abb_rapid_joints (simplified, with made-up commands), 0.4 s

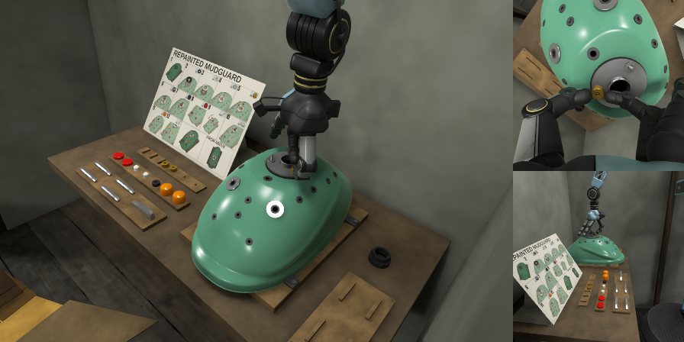R joints 20 55 7 103 -15 23 -50, 690 -161 210, 0 0 -100, 66 75 0, 19, tips 0 -23 158, 30 124 157, 0 20 160, -30 124 157. Torso joints 763. Base. Camera 148 -490 626, 64 52 -57, 66 -74 7
MoveAbsJ [19.5,55.1,6.8,102.6,-15.0,23.2,-50.2], v10, fine, tool0;
g_MoveTo 19.0;
Set_thumb [0.0,-22.6,158.0];
Set_index [30.3,124.3,157.0];
Set_middle [0.0,19.8,159.9];
Set_ring [-30.3,124.3,157.3];
Set_torso [763.3];
Set_base [0.0,0.0,0.0];

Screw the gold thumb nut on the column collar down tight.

MoveAbsJ [27.2,56.3,16.8,102.9,-33.6,25.8,-83.0], v100, fine, tool0;
g_MoveTo 19.4;
Set_thumb [0.0,-22.9,158.0];
Set_index [30.3,124.5,157.0];
Set_middle [0.0,19.3,160.1];
Set_ring [-30.3,123.7,157.6];
